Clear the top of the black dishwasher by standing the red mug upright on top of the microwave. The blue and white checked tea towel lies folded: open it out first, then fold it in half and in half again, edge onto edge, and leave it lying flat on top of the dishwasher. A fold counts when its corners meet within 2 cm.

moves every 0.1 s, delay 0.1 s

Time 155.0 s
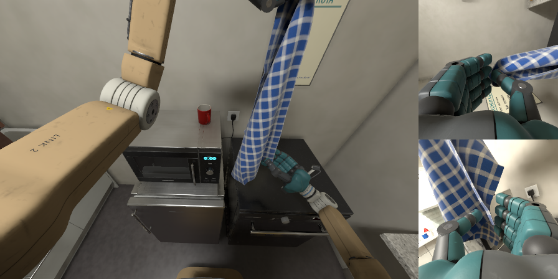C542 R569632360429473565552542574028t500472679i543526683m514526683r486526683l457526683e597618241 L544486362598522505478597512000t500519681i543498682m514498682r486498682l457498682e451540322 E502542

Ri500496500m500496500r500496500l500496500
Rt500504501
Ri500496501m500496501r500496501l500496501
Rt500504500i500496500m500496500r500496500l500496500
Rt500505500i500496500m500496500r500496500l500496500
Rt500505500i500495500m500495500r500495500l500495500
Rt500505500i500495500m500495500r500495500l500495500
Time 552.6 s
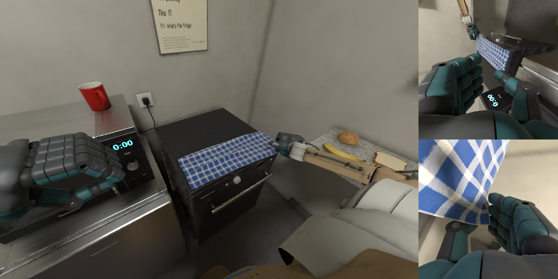C539 R610640414525552582515415550000t500485681i543510684m514510684r486510684l457510684e625575289 L438566300568551552463586465026t500527680i543476683m514476683r486476683l457476683e379598217 E469539

Rt500508497i500496498m500496498r500496498l500496498
Rt500517492i500492496m500492496r500492496l500492496
Rt500525488i500490495m500489495r500490495l500490495
Rt500526487i500488495r500488495l500488495
Ri500489495m500489495r500489495l500489495
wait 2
R497490500500500499500
R494481502500499497500
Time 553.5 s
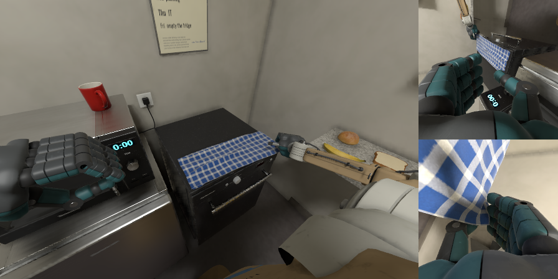C539 R610640414525552582515415550000t500486681i543508684m514508684r486508684l457508684e625575289 L438566300568551552463586465026t500527680i543476683m514476683r486476683l457476683e379598217 E469539

R491473503500497495500
R490469504501496494500
R488466505501496493500
R486465506500496492500
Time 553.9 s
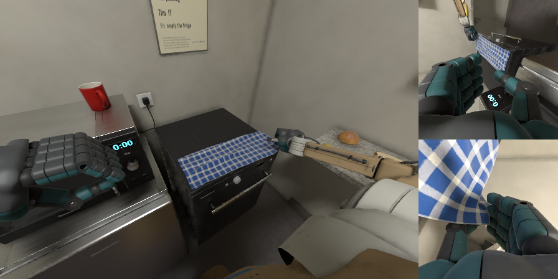C539 R607631416525550583507414550000t500486681i543508684m514508684r486508684l457508684e627568292 L438566300568551552463586465026t500527680i543476683m514476683r486476683l457476683e379598217 E469539

R484465506500495489500
R484466506499494486500
R483467505499493485500
R481467504499492485500
